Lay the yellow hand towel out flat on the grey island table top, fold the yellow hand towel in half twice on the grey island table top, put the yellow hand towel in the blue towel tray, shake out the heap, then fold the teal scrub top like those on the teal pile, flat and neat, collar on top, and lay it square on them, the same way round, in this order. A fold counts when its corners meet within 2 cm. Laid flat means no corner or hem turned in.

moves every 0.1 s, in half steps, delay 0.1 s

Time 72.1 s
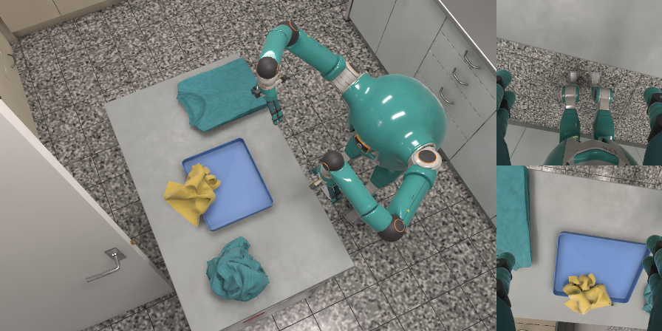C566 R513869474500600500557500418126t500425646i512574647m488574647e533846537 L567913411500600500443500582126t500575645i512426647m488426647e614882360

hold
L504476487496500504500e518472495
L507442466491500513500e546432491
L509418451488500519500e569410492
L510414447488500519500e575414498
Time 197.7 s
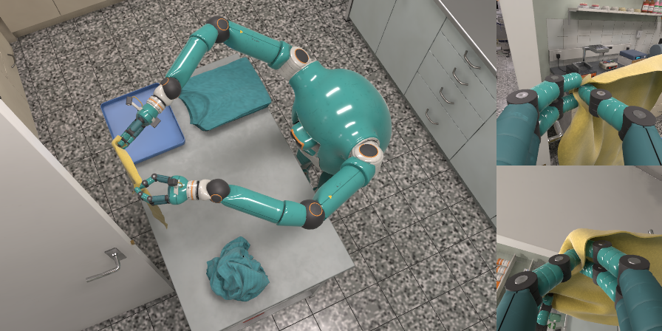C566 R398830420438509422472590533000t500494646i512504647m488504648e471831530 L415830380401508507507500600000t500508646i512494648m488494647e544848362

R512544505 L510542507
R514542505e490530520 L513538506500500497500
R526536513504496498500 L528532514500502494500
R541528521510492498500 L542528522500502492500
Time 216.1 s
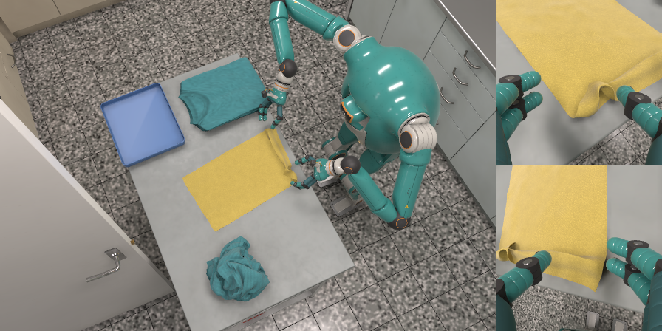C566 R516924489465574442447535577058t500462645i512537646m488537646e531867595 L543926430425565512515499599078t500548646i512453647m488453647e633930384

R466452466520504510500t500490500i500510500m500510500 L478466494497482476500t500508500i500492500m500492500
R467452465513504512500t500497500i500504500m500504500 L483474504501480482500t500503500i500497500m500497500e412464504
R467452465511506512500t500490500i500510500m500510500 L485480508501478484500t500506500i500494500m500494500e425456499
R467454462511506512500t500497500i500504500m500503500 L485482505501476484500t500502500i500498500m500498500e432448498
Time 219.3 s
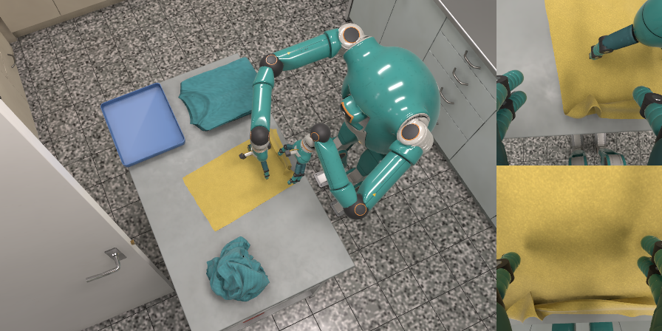C566 R508939449501600500460500592121t500431646i512568647m488568647e520876522 L533912432455588485469500595110t500564646i512437647m488437647e592900386

R500524500
R500514500
hold
hold
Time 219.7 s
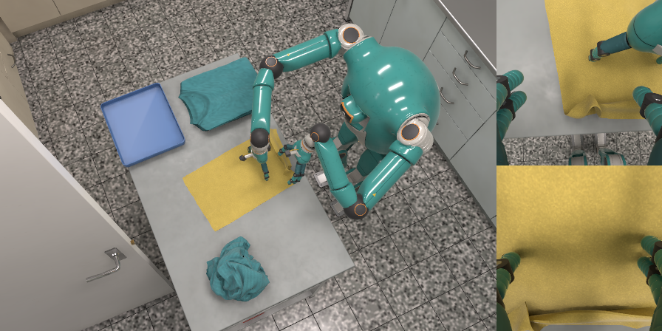C566 R508943449500600500460500592121t500431646i512568647m488568647e521877522 L533913432455588485469500595110t500564646i512437647m488437647e592900386

R500502500
hold
R500504500
hold
R500504500
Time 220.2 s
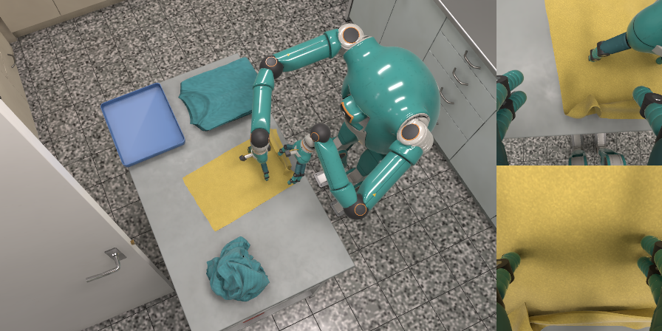C566 R508943449500600500460500592121t500431646i512568647m488568647e521877522 L533913432455588485469500595110t500564646i512437647m488437647e592900386

R500504500
R500504500
hold
hold
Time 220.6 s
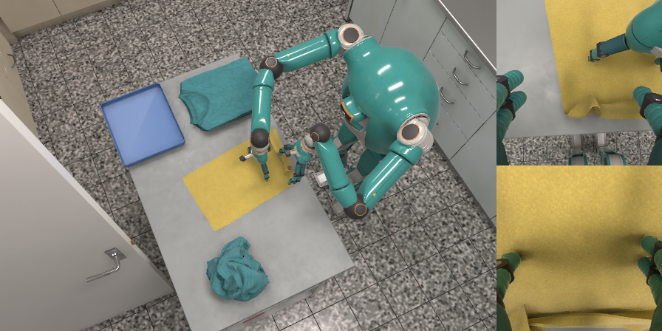C566 R508944449500600500460500592121t500431646i512568647m488568647e521878522 L533913432455588485469500595110t500564646i512437647m488437647e592900386

hold
R497502497
R487504494500502500500
R480504490
R477504490500504500500
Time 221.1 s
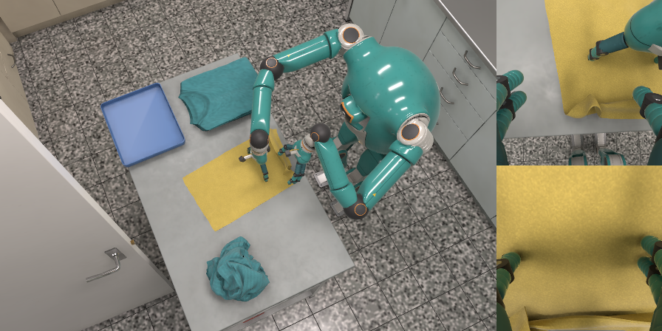C566 R506944448500600500461500592121t500431646i512568647m488568647e521878520 L533912432455588485469500595110t500564646i512437647m488437647e592900386

R478504488
R478504488499502501500i500499500m500499500
R477504490499504501500t500501500
R477502490
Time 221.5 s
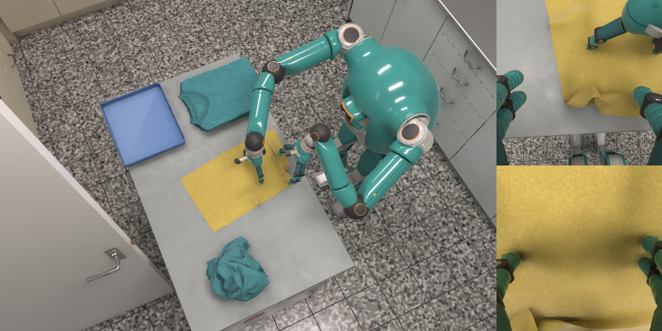C566 R501944446500600500463500593121t500430645i512569646m488569646e523878516 L533913432455588485469500595110t500564646i512437647m488437647e592900386

R477502490500502500500
R477502490500502500500i500499500
R478502488500504500500m500499500
R478504488499504501500
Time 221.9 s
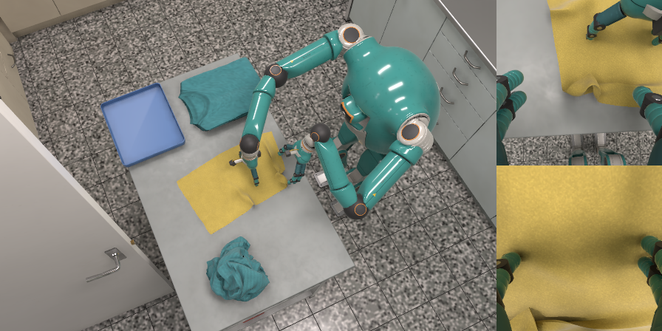C566 R497944444500600500465500594120t500431645i512568646m488568646e525878511 L533913432455588485469500595110t500564646i512437647m488437647e592900386

R483504492m500499500
R490502496
hold
hold
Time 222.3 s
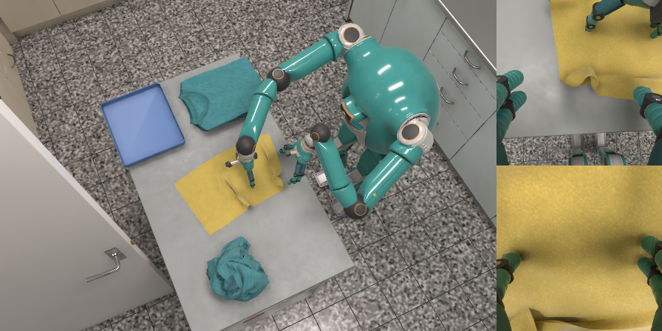C566 R494944442500600500466500594120t500431645i512568646m488568646e527879509 L533913432455588485469500595110t500564646i512437647m488437647e592900386

Ri500499501
Rm500499501
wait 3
L489510501499506504500t500495500i500504500m500504500e509488487
L477520501499514507500t500491500i500508500m500508500e517482475
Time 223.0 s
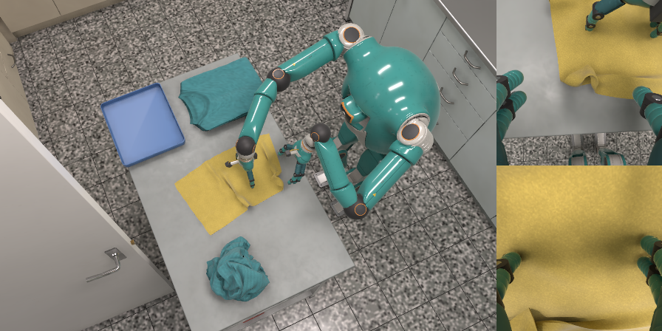C566 R494944442500600500466500594120t500431645i512568647m488568647e527878509 L532913432454588486470500595108t500563646i512438647m488438647e593899385

Rm500499500 L473524500499518510500t500489500i500511500m500511500e520480472
L472524501499518510500t500491500i500511500m500511500e520484475
L472522501499518510500i500511500m500511500
R500504500499500499500 L473522500499518510500t500496500i500511500m500511500
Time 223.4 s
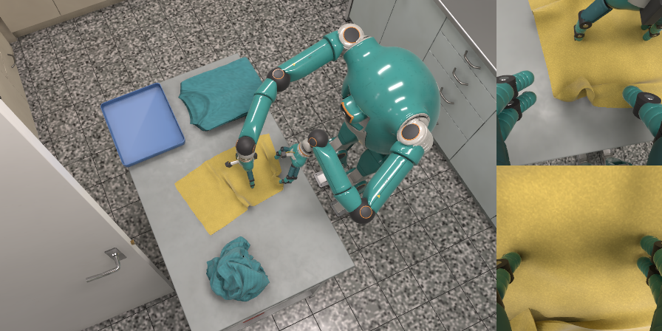C566 R494944442499600500466500594119t500431645i512568647m488568647e527878509 L526918432447584491483499599084t500552646i512451647m488451647e597896380

L476526500500518508500t500495500i500511500m500511500
L476526500500518508500t500493500i500511500m500511500
Ri500499499 L473524500499518510500t500492500i500512500m500512500
L474524498499516510500t500498500i500505500m500505500
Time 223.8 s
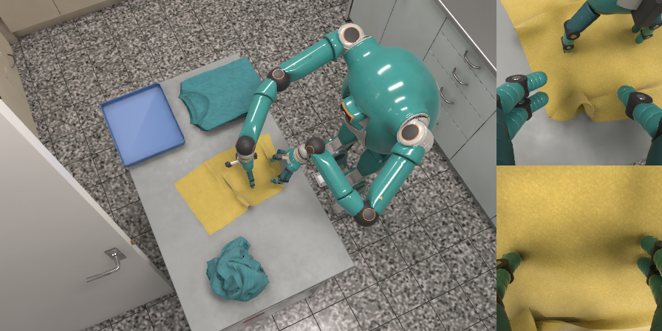C566 R494944442500600500466500594120t500431645i512568647m488568647e527878509 L521923433442581498495499600067t500546646i512462647m488462647e600899379

L473522500499516510500t500499500i500506500m500506500
L475524501499516510500t500496500i500506500m500506500
Rt500499500i500501500 L479526502499510507500
L483530504500504503500i500506499m500506499
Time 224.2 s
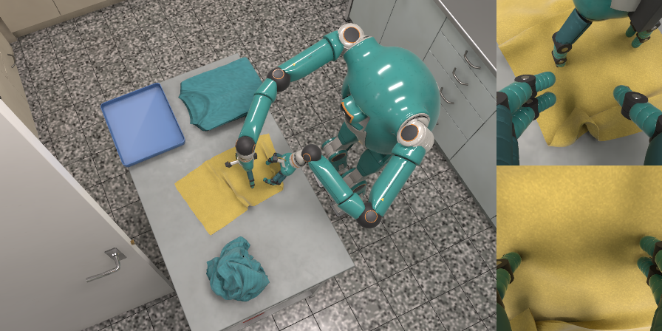C566 R494944442500600500466500594119t500431645i512567646m488568646e527879509 L515929433436577504507500600054t500541646i512471647m488471647e603903378

L486530504t500495499i500506499m500506499
Ri500500501 L486530504t500495500i500506500m500506500
L486530504t500495500i500505500m500505500
L487530505t500495500i500505500m500505500
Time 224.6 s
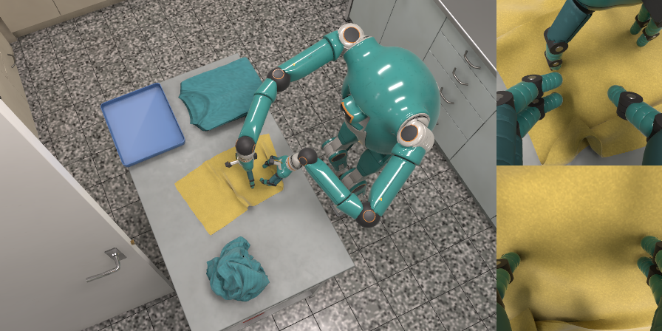C566 R494944442500600500466500594121t500430645i512568646m488568646e527879509 L512935434436576504507500600042t500536646i512477647m488477647e602906380

Rt500501500 L492528503t500495500i500505500m500505500
L497522500t500495500i500505500m500505500
L500518500t500495500i500505500m500505500
Rt500501501 L500518500t500494500i500505500m500505500
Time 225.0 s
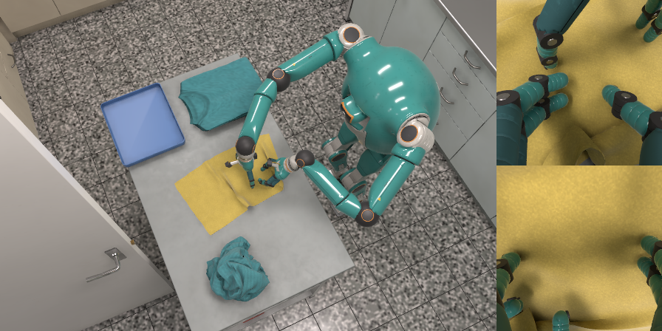C566 R494944442500600500466500594120t500431645i512568647m488568646e527879509 L511940434436576504507500600031t500530646i512483647m488483647e603908381

L499512501t500494500i500505500m500505500
Lt500494500i500505500m500505500
Lt500494500i500505500m500505500
Lt500494500i500503500m500503500
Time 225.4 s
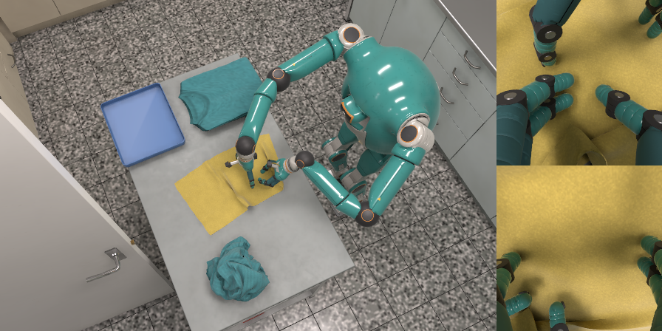C566 R494944442500600500466500594120t500431646i512568647m488568646e527878509 L511942434436576504507500600019t500524646i512488647m488488647e603909382

Rt500501500 Lt500494500
Lt500494500
Rm500499501 L500500500t500494500
Lt500494500
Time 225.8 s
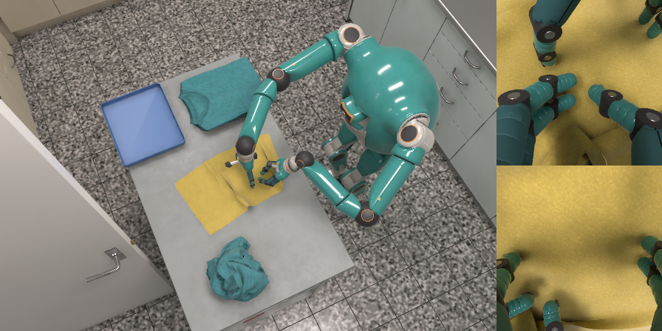C566 R494944442500600500466500594120t500431646i512568647m488568646e527879509 L511942434436576504507500600009t500516646i512490647m488490647e603909382

Ri500499500 Lt500498499i500502499m500502499
L506502500t500494497i500505498m500505498
L515502498t500498500i500500501m500500501
Rt500500499 L521502498i500499501m500499501
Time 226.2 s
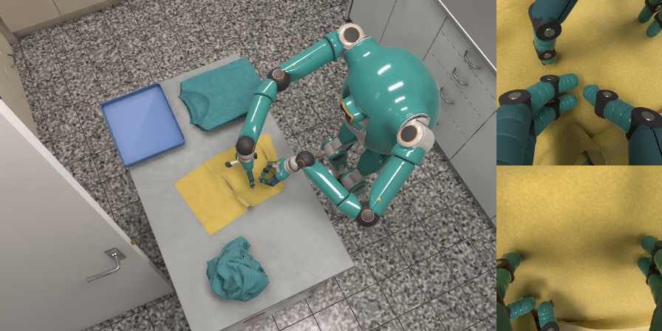C566 R494944442500600500466500594120t500431646i512568647m488568647e527878509 L512942434436576504507500600002t500511644i512492646m488492646e603909381

L524500497
Rm500499500 L525500496i500499500m500499500
L525500496
Rt500500501 L522500496
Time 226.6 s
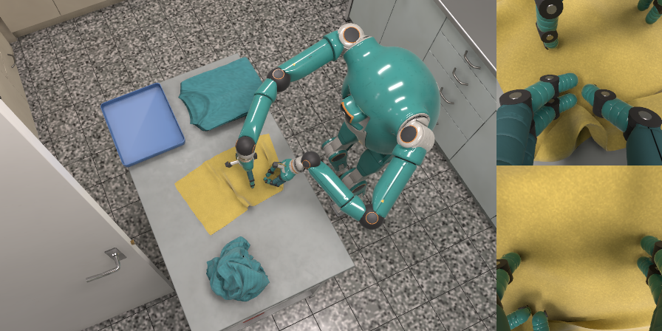C566 R494944442500600500466500594120t500431645i512568647m488568647e527878509 L518942434436576504507500600004t500511646i512490647m488491647e607909379

L522500496
L522500496
L524502495
L522502496
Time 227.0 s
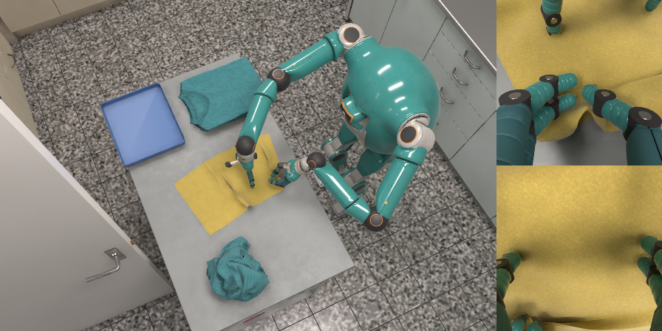C566 R494944442500600500466500594120t500431646i512568647m488568647e527878509 L523942433436576504507500600004t500511646i512490647m488490647e612909376

L523500499
L524500497
L524502497
L515502498
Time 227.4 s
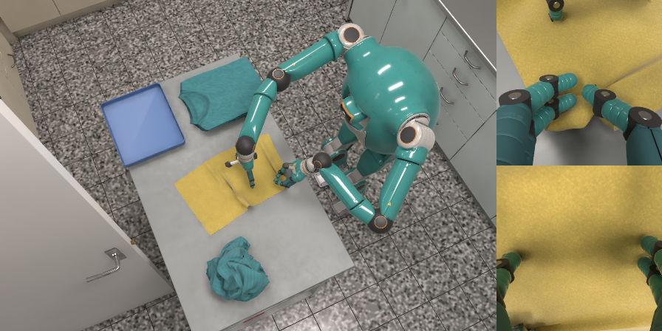C566 R494944442500600500466500594120t500431646i512568647m488568647e527878509 L528942432436576504507500600004t500511646i512490647m488490647e614910375

Rt500500499 L507500498
hold
hold
Ri500501500 L501502501
Ri500501500 L511502499
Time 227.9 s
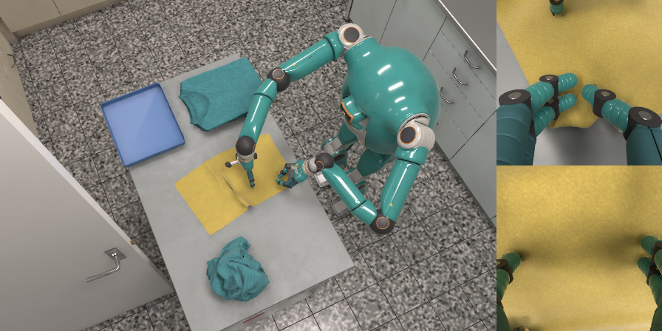C566 R494944442500600500466500594120t500431645i512568646m488568647e527879509 L529942432436576504507500600004t500511646i512490647m488490647e616910374

Rt500500501 L521500498
Ri500499500 L525500499
Ri500499500 L525500499
L525502499
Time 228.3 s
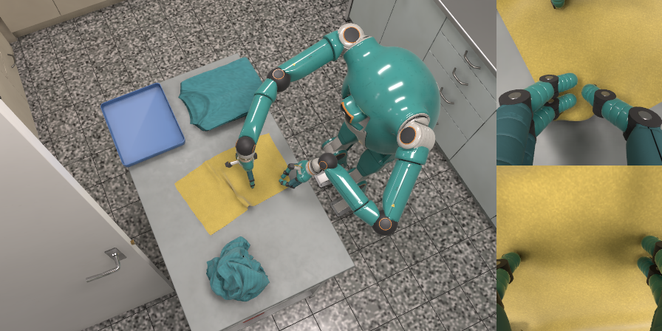C566 R494944442500600500466500594120t500431646i512568646m488568647e527879509 L534942432436576505507500600004t500511646i512490647m488490647e620909373

L524500497
L524500497
L524500497
L525502496
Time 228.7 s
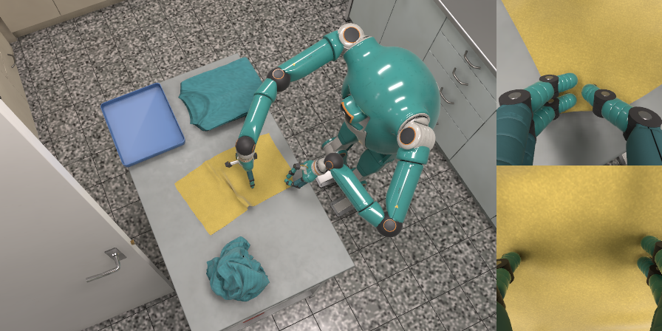C566 R494944442500600500466500594120t500431646i512568646m488568647e527879509 L539942431436576504507500600004t500511646i512490647m488490647e624909371

Ri500499501 L525500496
L524500497
L521500498
L513500501
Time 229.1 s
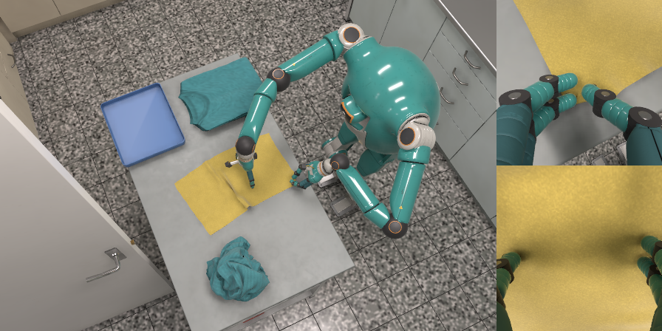C566 R494944442500600500466500594120t500431646i512568647m488568647e527879509 L545942431436576504507500600004t500511646i512490647m488490647e628908369

hold
Rt500501499 L500502500
Ri500499500
hold
hold
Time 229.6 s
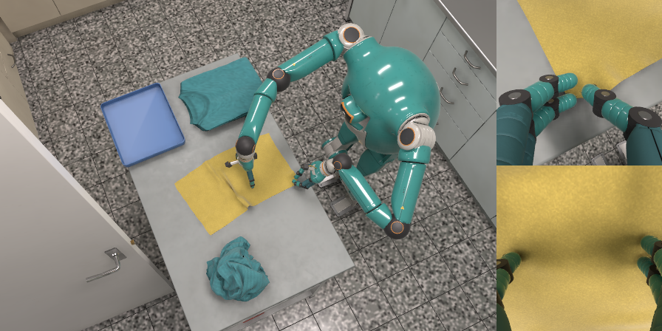C566 R494944442500600500466500594119t500431645i512568647m488568647e527879509 L546942431436576504507500600004t500511646i512490647m488490647e628909369

R500490503t500499501 L496486496t500501500i500498500m500498500
R500476503 L493472493t500504500i500496500m500496500
R500466503 L491466492t500512500i500488500m500488500
R500466503m500501500 L493468493t500503500i500497500m500497500
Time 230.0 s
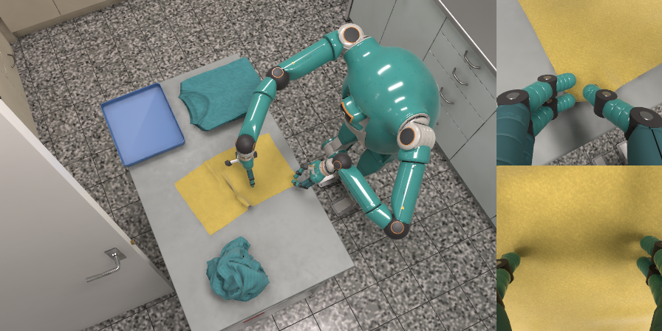C566 R494940442500600500466500594120t500430646i512568647m488567647e526876510 L545937430436576504507500600012t500515646i512486647m488486647e627906368

R500468503i500501500 L491468492t500509500i500491500m500491500
R500466506 L488464492t500503500i500497500m500497500
R499454516496500510500 L480454493501492499500t500512500i500488500m500488500
R500442527493498520500t500499500i500501500m500501500 L469444496501486499500t500503500i500497500m500497500
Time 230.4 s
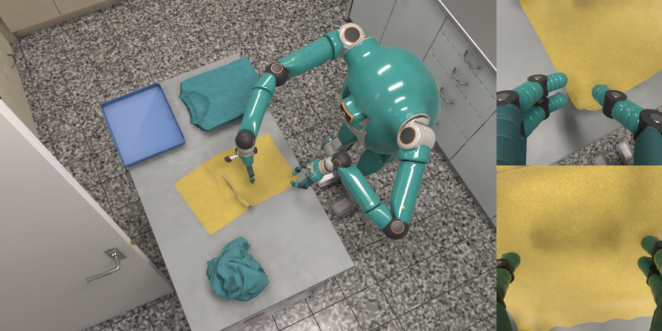C566 R494933443499600499466500594121t500430646i512569647m488569647e525873511 L543931428436576504506500600025t500522646i512480647m488480647e625902367

R498436536491498522500i500501500 L462438498500482497500t500509500i500490500m500490500
R497434533491498522500t500498500i500502500m500502500 L459434498499482499500t500502500i500497500m500497500
R496434531491498522500 L460436496499482499500t500510500i500489500m500489500
R497436533491498522500t500498500m500502500 L462438495501480499500t500503500i500497500m500497500
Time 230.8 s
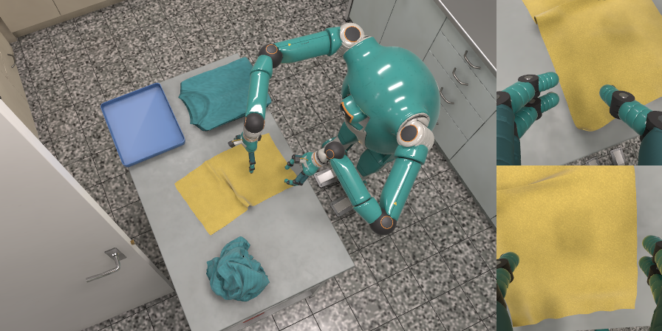C566 R493918451480598491464501593125t500428646i512571647m488571647e519863529 L533915427437577495492500600043t500530646i512470647m488470647e610895371

R496436534490498523500i500501500m500501500 L462436495501480499500t500510500i500490500m500490500
R496434534491498525500t500499500i500501500m500501500 L459434495499482499500t500503500i500497500m500497500
R497434533493498523500t500499500i500501500 L459436495499482499500t500510500i500490500m500490500
R496432531491498522500t500499500i500501500m500501500 L462436495501482499500t500503500i500497500m500497500e456444522
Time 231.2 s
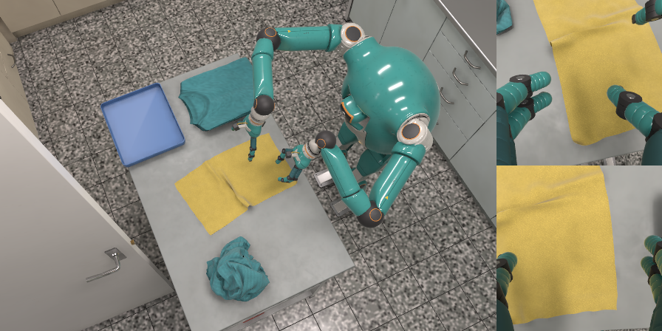C566 R492903458463592484463501593126t500427646i512572646m488572646e518855542 L525901425439578486478500598058t500538646i512463647m488463647e598886376

R495434533491498522500t500499500i500501500 L462436495501482499500t500510500i500490500m500490500e465424517
R496432534493498523500t500498500i500502500m500502500 L463434493500482500500t500503500i500496500m500496500e471414517
R496432534493498523500t500499500m500501500 L462434495500482500500t500511500i500489500m500489500e473420521
R496440531491498522500 L463442493499482499500t500516499i500484499m500484499e476428524
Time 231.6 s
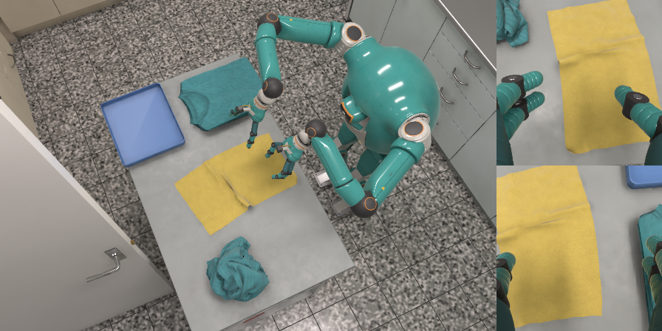C566 R490888465448583478461500592126t500425646i512574646m488574646e519849552 L517888424442579479465500594074t500546646i512455647m488455647e591870380

R497460519494498513500 L476462497t500524499i500477499m500477499
L493486499500496500500t500521500i500477500m500477500
Li500484500m500484500
hold
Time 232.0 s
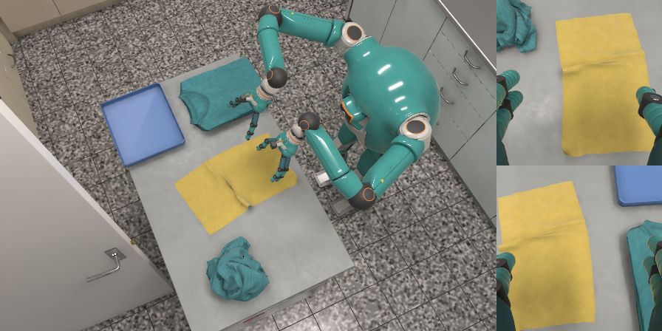C566 R490883468444579475460501592126t500425646i512574646m488574646e520847556 L514883423444579475460500592126t500571646i512428647m488428647e589864383

Lt500504500
hold
hold
hold
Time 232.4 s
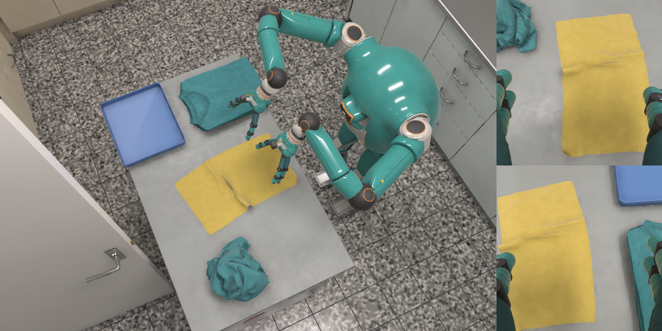C566 R490883468444579475460501592126t500425646i512574646m488574646e520847556 L514883423444579475460500592126t500576646i512426647m488426647e589864383

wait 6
L501506501500502500500t500499500i500501500m500501500
L515536508500512497500t500490500i500509500m500509500
L528568514503522494500t500488500i500512500m500512500
L536584514501528493500t500490499i500510499m500510499
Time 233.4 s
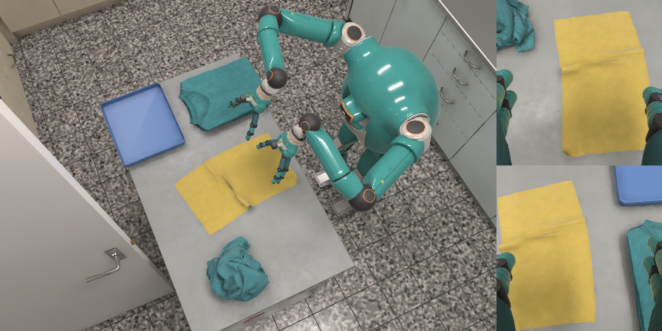C566 R490883468444579475460501592126t500425646i512574646m488574646e520847556 L516888425444580479466501594121t500570647i512432647m488432647e592868380

L536582514501528493500t500492499i500510499m500510499
L535582515501528493500t500493499i500510499m500510499
L535582518501528493500t500494500i500512500m500512500
L536584517502528491500t500494500i500512500m500512500
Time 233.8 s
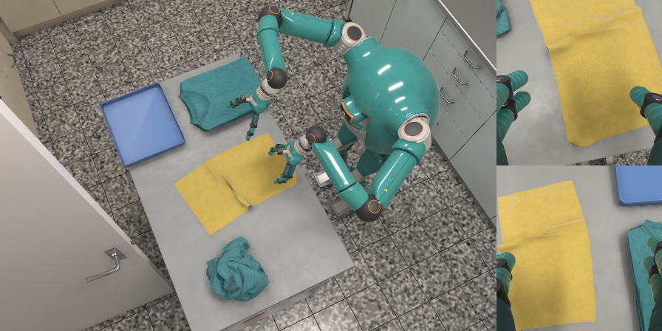C566 R490883467444579475460501592126t500425646i512574646m488574646e520847556 L523904428444582490483501599099t500560646i512444646m488444646e597876375

L535584515502528491500t500501500i500506500m500506500
L536582514501528493500t500499500i500505500m500505500
L535580515501526493500t500497500i500505500m500505500
L527564509501516496500t500494500i500505500m500505500
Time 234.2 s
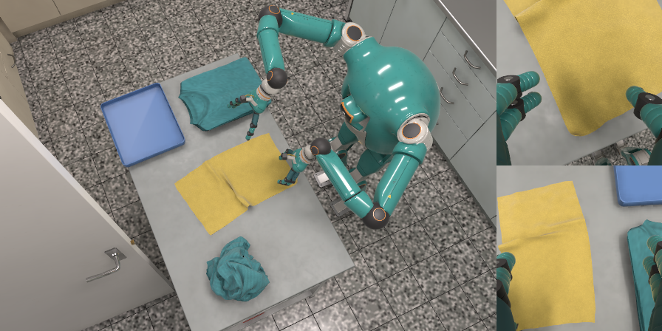C566 R490883467444579475460501592126t500425646i512574646m488574646e520847556 L531924432449586503507500600085t500557646i512454646m488454646e606887371

L521546500t500493500i500505500m500505500
L520538496t500493500i500505500m500505500
L521538498i500505500m500505500
L520538496t500495500i500505500m500505500
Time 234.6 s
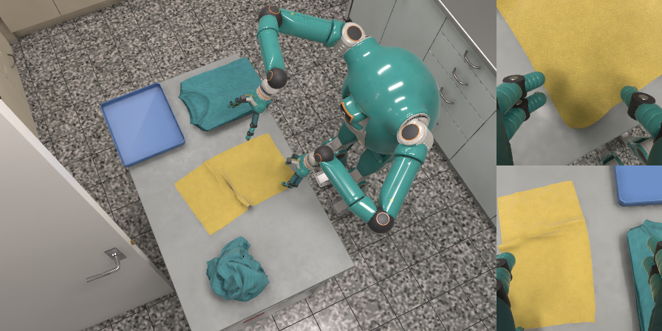C566 R490883468444579475460501592126t500425646i512574646m488574646e520847556 L536934432450586506511500599071t500549646i512460646m488460646e611892370

L518538498t500496500i500505500m500505500
L515528498t500496500i500505500m500505500
L510516498t500495500i500505500m500505500
L507510498t500495500i500505500m500505500
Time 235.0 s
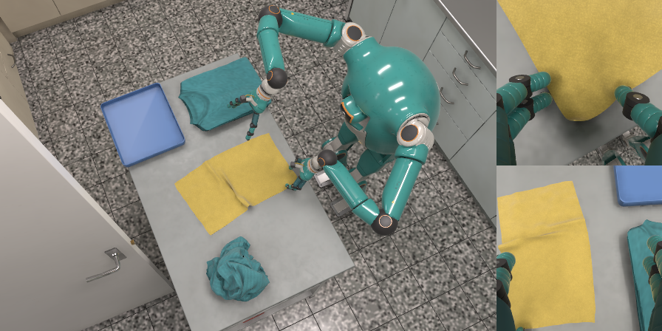C566 R490883467444579475460501592126t500425646i512574646m488574646e520847556 L540941432450586506511500599061t500544646i512466647m488466647e614895369

L510508498t500495500i500505500m500505500
L513506498t500495500i500505500m500505500
L515504498t500495500i500505500m500505500
L517502499t500495500i500505500m500505500
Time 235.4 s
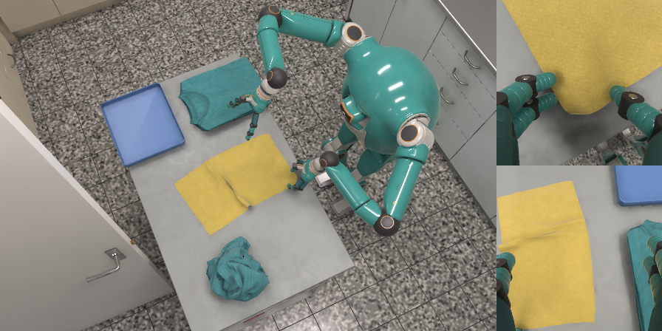C566 R490883467444579475460501592126t500425646i512574646m488574646e520847556 L542942432450586506511500599050t500538646i512471647m488471647e617895368

L518500498t500495500i500505500m500505500
L518500498t500495500i500505500m500505500
L517502496t500495500i500505500m500505500
L515502498t500495500i500505500m500505500
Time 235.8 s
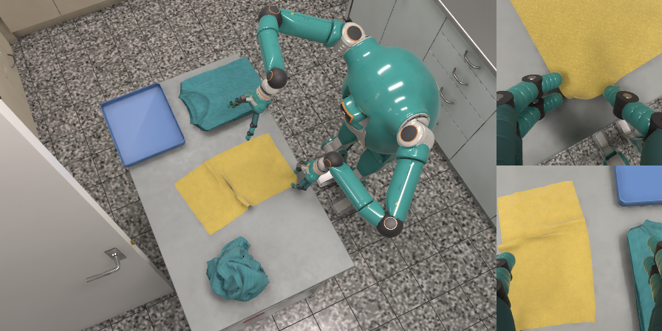C566 R490883467444579475460501592126t500425646i512574646m488574646e520847556 L546942431450586506511500599038t500532646i512477647m488477646e619895367

L518500498t500494500i500505500m500505500
L518500498t500494500i500505500m500504500
L517500496t500494500i500505500m500504500
L515500495t500494500i500505500m500504500
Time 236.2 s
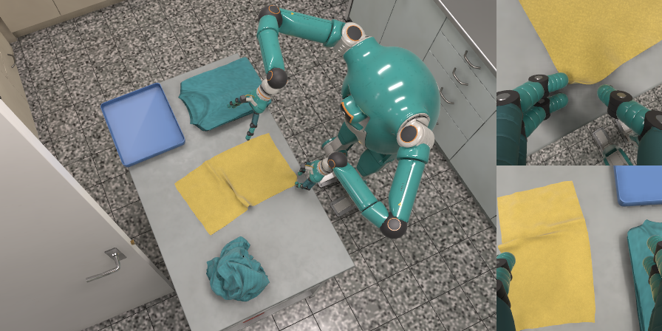C566 R490883468444579475460501592126t500425646i512574646m488574646e520847556 L549943431450586506511500599027t500526646i512482647m488482646e621895366

L515500498t500494500i500505500m500504500
L515502498t500494500i500505500m500504500
L514500496t500494500m500504500
L508486497t500494500m500504501
